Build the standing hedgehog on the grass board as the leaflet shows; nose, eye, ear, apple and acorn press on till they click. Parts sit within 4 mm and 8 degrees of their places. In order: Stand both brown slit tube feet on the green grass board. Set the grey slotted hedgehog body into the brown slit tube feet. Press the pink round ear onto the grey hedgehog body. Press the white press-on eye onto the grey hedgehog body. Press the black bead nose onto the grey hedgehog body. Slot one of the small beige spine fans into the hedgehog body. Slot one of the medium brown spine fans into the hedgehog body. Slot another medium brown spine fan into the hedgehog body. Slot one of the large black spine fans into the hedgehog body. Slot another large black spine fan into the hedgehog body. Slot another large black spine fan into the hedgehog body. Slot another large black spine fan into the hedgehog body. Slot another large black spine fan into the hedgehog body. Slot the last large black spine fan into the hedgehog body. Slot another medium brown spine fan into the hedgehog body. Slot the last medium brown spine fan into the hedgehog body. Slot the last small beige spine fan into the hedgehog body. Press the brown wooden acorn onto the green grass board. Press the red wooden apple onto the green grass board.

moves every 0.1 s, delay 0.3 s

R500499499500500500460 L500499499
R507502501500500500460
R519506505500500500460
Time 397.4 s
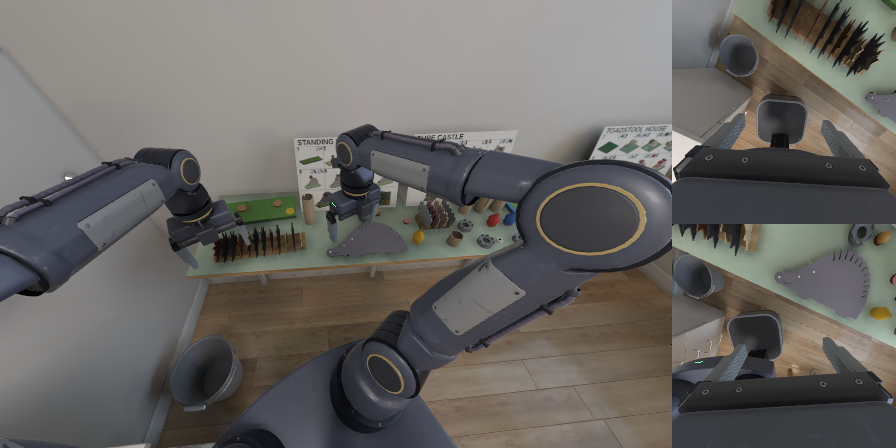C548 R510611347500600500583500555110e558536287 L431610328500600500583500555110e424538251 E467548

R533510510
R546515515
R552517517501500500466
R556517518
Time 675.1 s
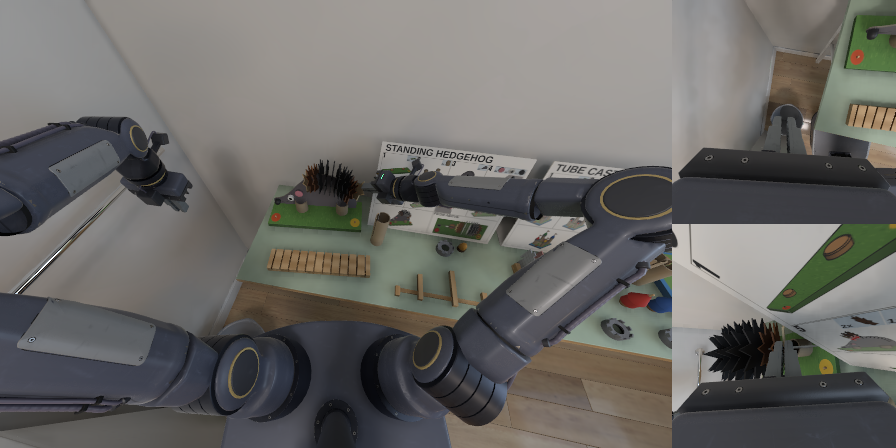C555 R521632382440556557566575495002e597556296 L399613343488598516599514492007e420533260 E500554

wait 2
R499500500
R498501500
R497502500
R496502500
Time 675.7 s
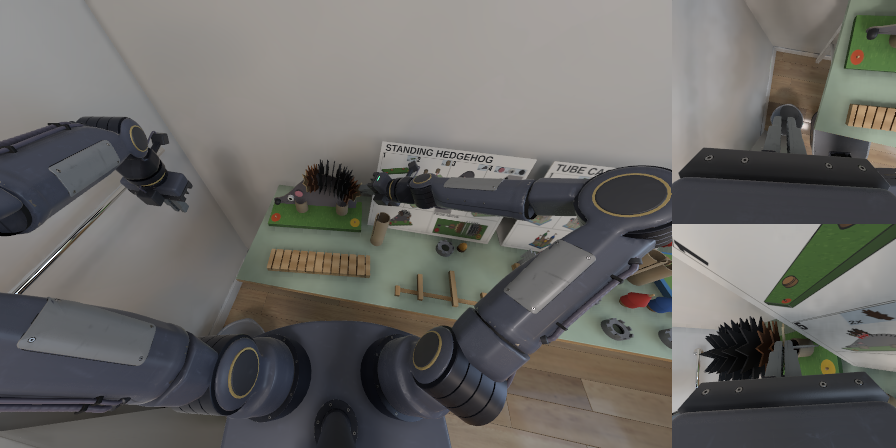C555 R520633382440556557566575495002e597557298 L399613343488598516599514492007e420533260 E500554

R496502500
R497503500
R497503500
R496502500
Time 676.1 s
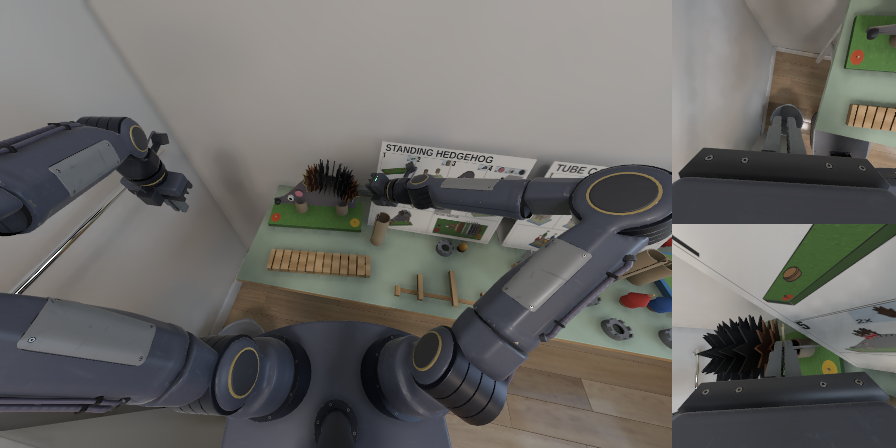C555 R518635382440556557566575495002e597558299 L399613343488598516599514492007e420533260 E500554

R496502499
R496502499
R496502499
R496502499
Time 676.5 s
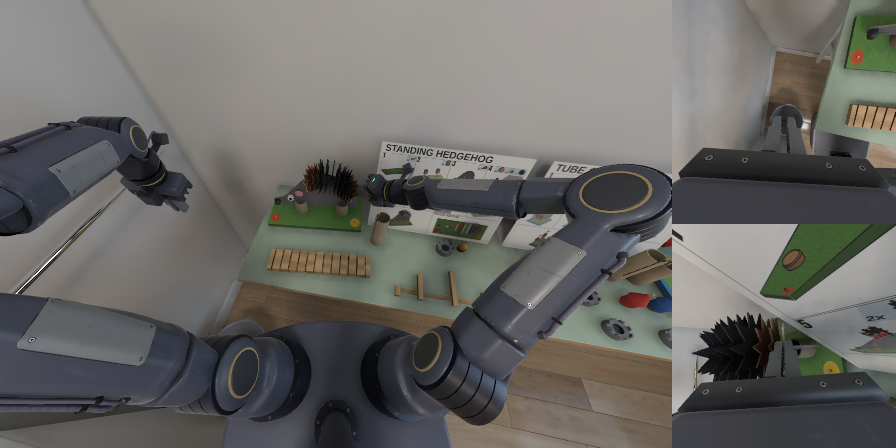C555 R516636383440556557566575495002e596560301 L399613343488598516599514492007e420533260 E500554

hold
R499500499
R500500499
hold
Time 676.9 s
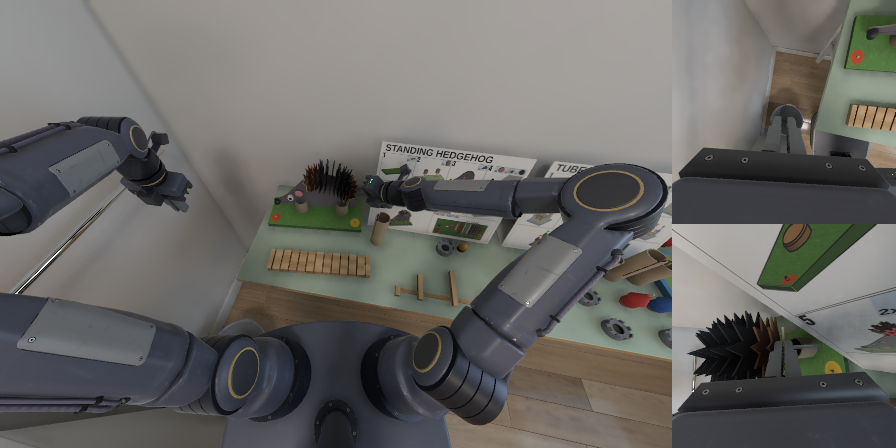C555 R515637383440556557566575495002e596561303 L399613343488598516599514492007e420533260 E500554

R500500499500500500514
R500500499500500500506
hold
hold
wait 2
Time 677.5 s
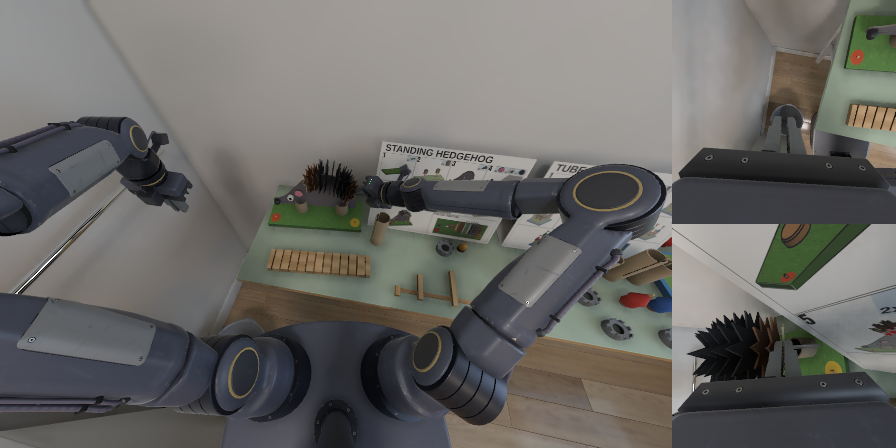C555 R515637383440556558566575495002e596561303 L399613343488598516599514492007e420533260 E500554

hold
hold
R501498499
R506493493
R514486486
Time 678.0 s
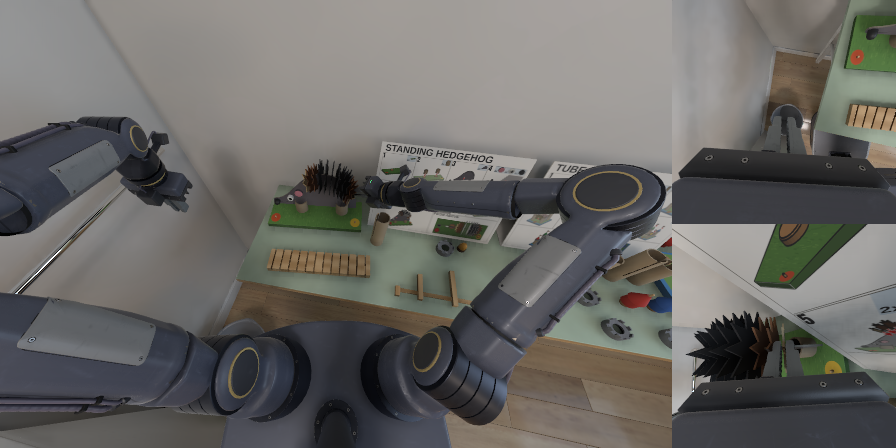C555 R515637382440556557566575495006e596561303 L399613343488598516599514492007e420533260 E500554

R519484483499501501500
R520487483497502502500
R516492488496502503500
R512497494496502504500
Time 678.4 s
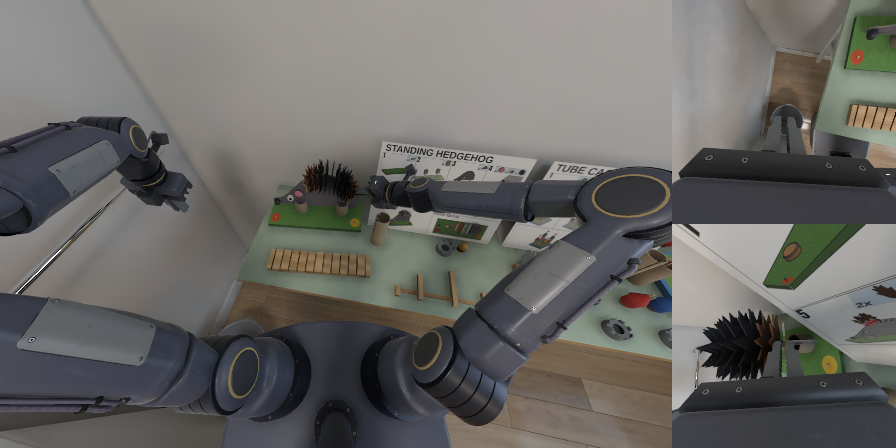C555 R519634379440556558566575495006e598558298 L399613343488598516599514492007e420533260 E500554

R517500494493505506500
R524501491490508508532
R523500491490507507500
R518499494493505506500
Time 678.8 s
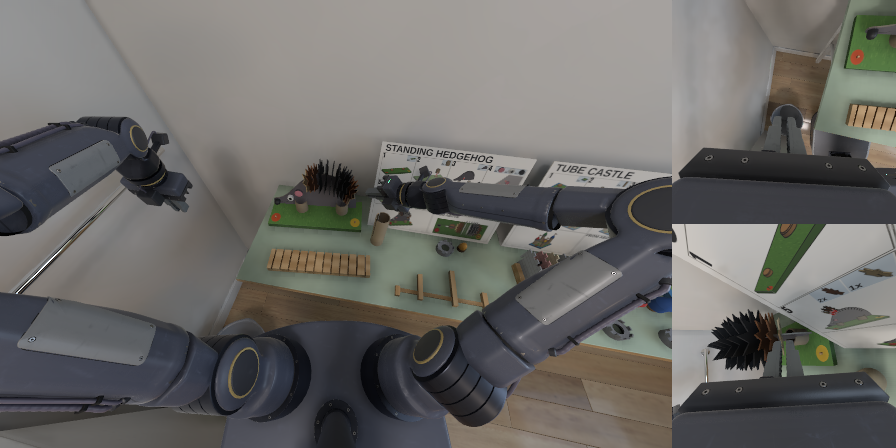C555 R526631375439556556561578488006e600555290 L399613343488598516599514492007e420533260 E500554

R515499495494504505500
R517500493493505505500
R525500489489508508500
R535500486484511511500
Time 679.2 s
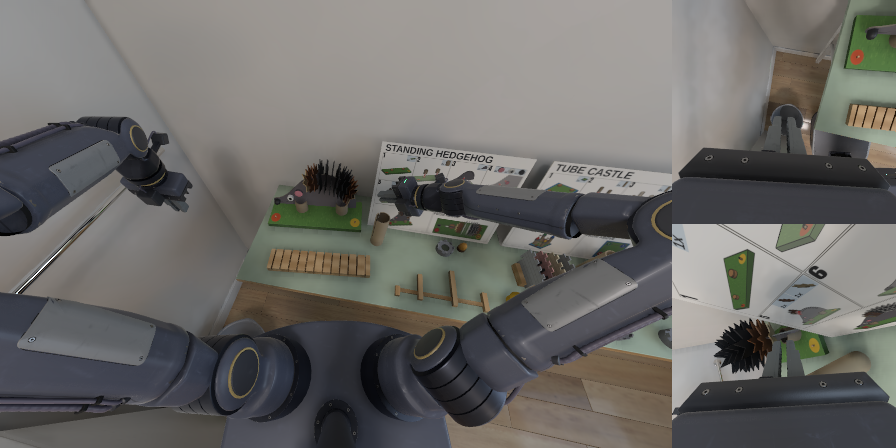C555 R535631372439557555551581471014e602552284 L399613343488598516599514492007e420533260 E500554

R533499487485510510500
R525500490489508508500
R517500493492506506500
R513500494494505504500
